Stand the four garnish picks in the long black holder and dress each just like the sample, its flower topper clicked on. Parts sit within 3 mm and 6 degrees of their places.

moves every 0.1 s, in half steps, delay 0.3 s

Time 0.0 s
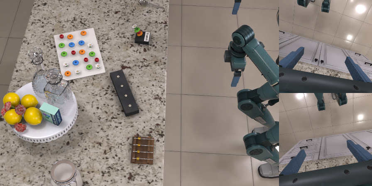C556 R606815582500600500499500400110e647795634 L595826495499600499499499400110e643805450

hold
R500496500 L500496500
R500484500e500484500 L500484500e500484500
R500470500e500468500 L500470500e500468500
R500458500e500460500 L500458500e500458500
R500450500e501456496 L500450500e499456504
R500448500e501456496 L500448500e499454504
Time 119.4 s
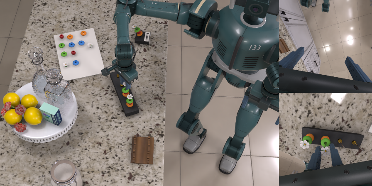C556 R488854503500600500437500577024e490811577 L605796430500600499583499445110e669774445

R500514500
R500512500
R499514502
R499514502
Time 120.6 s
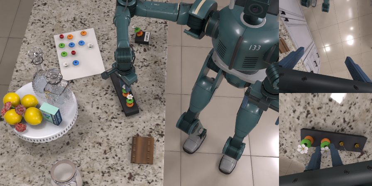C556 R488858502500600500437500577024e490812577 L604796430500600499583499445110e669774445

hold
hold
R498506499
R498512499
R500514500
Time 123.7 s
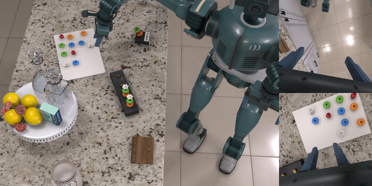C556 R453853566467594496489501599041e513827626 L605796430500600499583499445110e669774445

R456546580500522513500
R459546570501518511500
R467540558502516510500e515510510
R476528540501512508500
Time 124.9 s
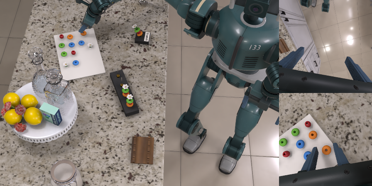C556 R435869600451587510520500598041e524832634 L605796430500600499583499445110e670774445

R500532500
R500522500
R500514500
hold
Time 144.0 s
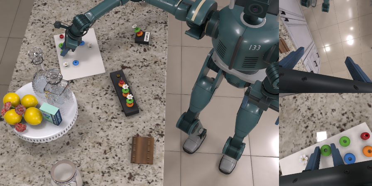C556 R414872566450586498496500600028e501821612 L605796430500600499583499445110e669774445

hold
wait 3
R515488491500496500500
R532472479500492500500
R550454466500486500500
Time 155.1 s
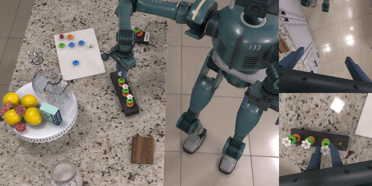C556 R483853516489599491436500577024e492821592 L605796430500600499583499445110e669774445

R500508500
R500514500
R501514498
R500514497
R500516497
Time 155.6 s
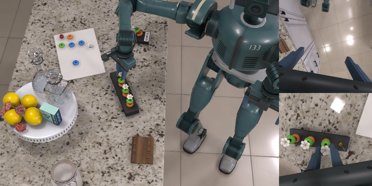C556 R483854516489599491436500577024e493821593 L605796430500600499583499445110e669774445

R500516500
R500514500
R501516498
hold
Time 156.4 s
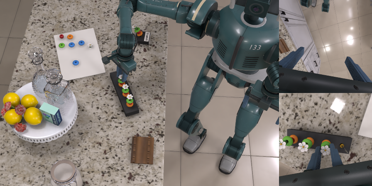C556 R483858515488599490436500577024e493821593 L605796430500600499583499445110e670774445

R498490499
R500484500
R501488498
hold
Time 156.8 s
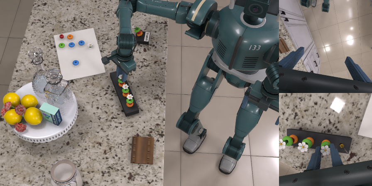C556 R483858515489599491436500577024e493822593 L604796430500600499583499445110e670774445

R500498500
hold
hold
hold
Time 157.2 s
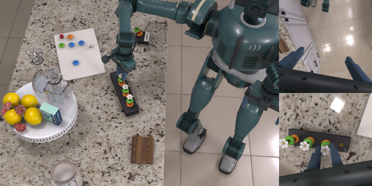C556 R483856515489599491436500577024e492821592 L605796430500600499583499445110e669774445

R500506500
R501512498
R501514498
R498512499500500500514
R498508499500500500508
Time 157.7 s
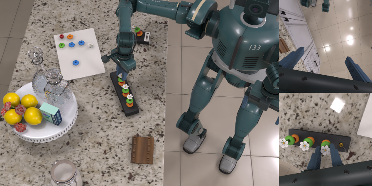C556 R483856515489599491436500577024e493821593 L605796430500600499583499445110e669774445

hold
hold
hold
hold
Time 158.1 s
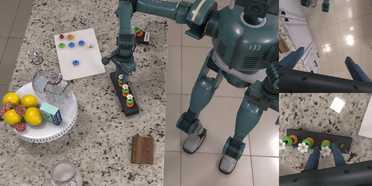C556 R483859515489599491436500577034e493822593 L605796430500600499583499445110e669774445

R501476506
R497456516500504500500
R475460541499512502500
R447476566496520505509
R432492579496524505500
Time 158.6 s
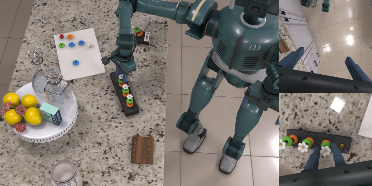C556 R483857515489599491436500577032e493821593 L605796430500600499583499445110e669774445

R429502582496524505500
R429504582498524506500
R431504580498526506500
R428504583498526506500
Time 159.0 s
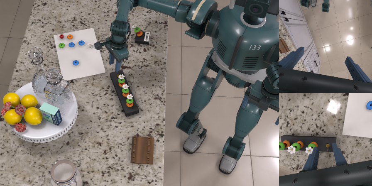C556 R474851528485598490447500585040e497820603 L605796430500600499583499445110e669774445

R425504584498526506500
R428504583499526507500
R429506582499526507500e519502528
R431510580499524507500e515504520
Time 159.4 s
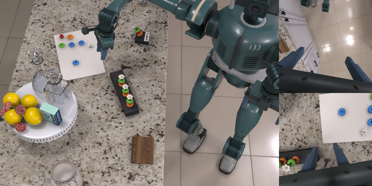C556 R459852546480598491463501593041e503819615 L605796430500600499583499445110e670774445

R431516580499524507500e513502516
R432522579499524507500e510498510
R434526576499524507500e503500505
R433536574499524507500
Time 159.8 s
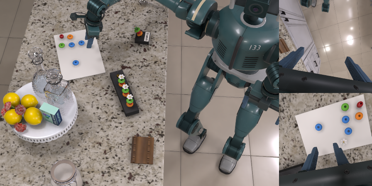C556 R444853564474596495482500598041e507819620 L605796430500600499583499445110e670774445

R437544572501522506500
R447546563502520507500
R457540550501516506500
R468530536502512504500
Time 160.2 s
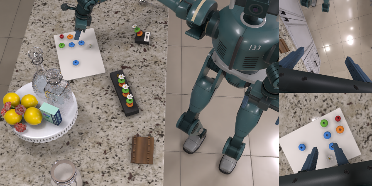C556 R429859581469595499500501600041e508819621 L605796430500600499583499445110e669774445

R480520522500508503500
R490508510
R497502503
hold
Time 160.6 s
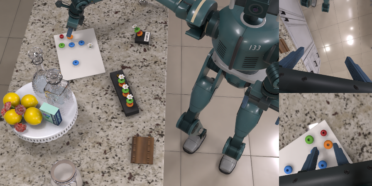C556 R420868593467594504512500599041e507819620 L605796430500600499583499445110e669774445

hold
hold
R501514498
R503530497
R503536497
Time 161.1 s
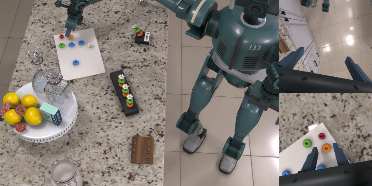C556 R418869594466594504514500599041e507819619 L605796430500600499583499445110e669774445

R501532498
R500524500
R500516500
hold
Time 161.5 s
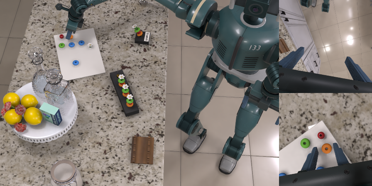C556 R419874594466594504514500599041e507819619 L605796430500600499583499445110e669774445

R500502500
R500502500500500500479
hold
hold
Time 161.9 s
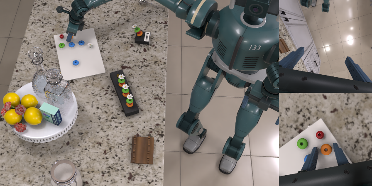C556 R419877594466594504514500599041e507819619 L605796430500600499583499445110e669774445

hold
R500500500
R498482499
R498462499
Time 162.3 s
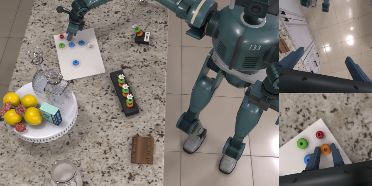C556 R419877594466594505514500599028e507819619 L605796430500600499583499445110e669774445

R500458500
R502468501
R499484502
hold
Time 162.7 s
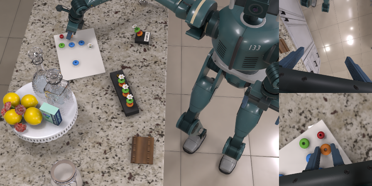C556 R419874594466594504514500599028e507819620 L605796430500600499583499445110e669774445

R500500500
hold
R503498497
R514486486500494500500
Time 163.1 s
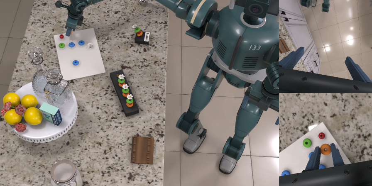C556 R419869594466594504514500599028e507819620 L605796430500600499583499445110e669774445

R528470471500488500500
R543454455500484500500e510504516
R553446443501480498500
R558446437500476500500
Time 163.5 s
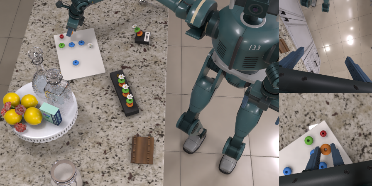C556 R421867592465594504511500599028e508818620 L604796430500600499583499445110e669774445

R562450432498474499500
R568458429500474497500
R571468424500472497500
R573482422500472500500
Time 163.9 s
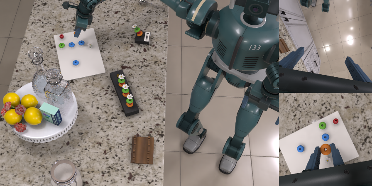C556 R432856579465594498495500600028e511818624 L605796430500600499583499445110e669774445

R571492424500472500500
R571500424500470497500e489504488
R573502422500470497500e486508486
R575502419498470499500
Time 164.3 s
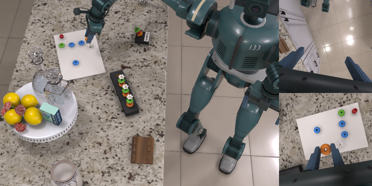C556 R447850563466594492475499597028e511818624 L605796430500600499583499445110e669774445

R578502419498470499500
R575500422500472500500
R569500427500474500500
R557504438498478499500
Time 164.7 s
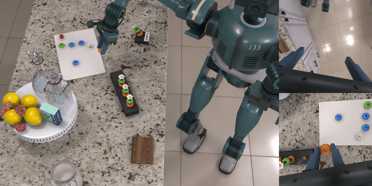C556 R463850546469594484454500589028e509819622 L605796430500600499583499445110e669774445

R544508451498482499500
R525514472500488500500
R510520488
R503516497
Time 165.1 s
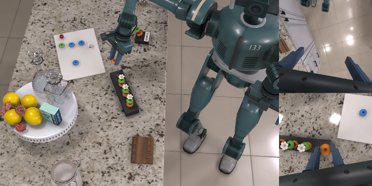C556 R477851531472594479439500579028e503819615 L605796430500600499583499445110e669774445

hold
hold
hold
R498502499
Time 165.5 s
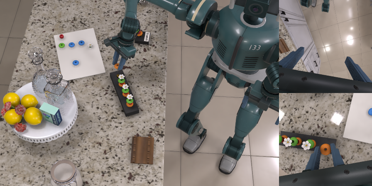C556 R479854528473594478436500577028e502819613 L605796430500600499583499445110e669774445

R498506499
R500516500
R499524502
R499538502
R500550500
R502550501
